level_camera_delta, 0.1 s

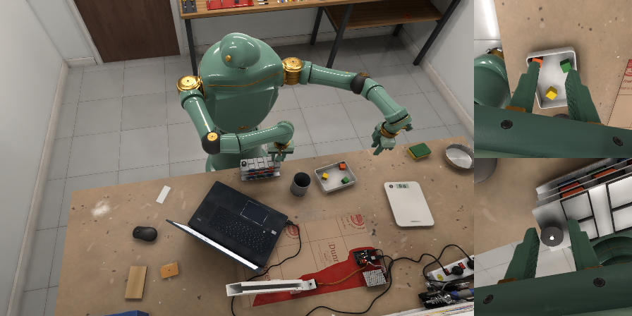R 191 1156 716, 0 100 0, -100 0 -2, 34. L 603 1056 703, 0 100 0, -5 0 -100, 31. Base. Camera 2036, 0 85 53, 100 0 0

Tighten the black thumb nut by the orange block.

R500500499500444500500 L500500500 B500500500
